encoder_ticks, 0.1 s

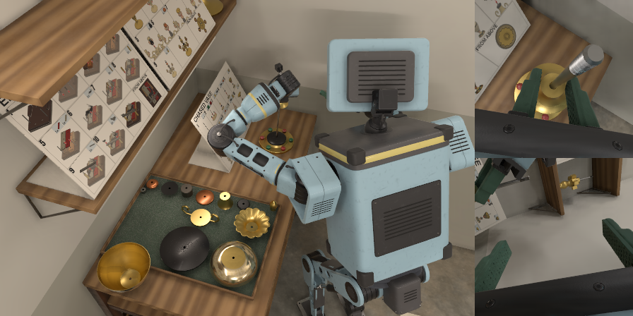R joints 63 26 -33 138 18 -34 -60, 477 -34 341, 62 70 34, -23 -25 94, 110. L joints 120 41 -65 117 68 -91 55, 551 141 266, 60 -18 -78, -28 -96 0, 30. Torso joints 367. Base. Camera -591 700 1274, 64 -21 -74, -32 -95 -1
2763,2340,1676,3619,2249,1658,1371,110,3411,2513,1304,3381,2822,1015,2678,30,367,0,0,2048

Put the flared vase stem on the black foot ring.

2763,2340,1676,3619,2249,1659,1371,110,3387,2519,1293,3396,2795,1026,2692,0,367,0,0,2048
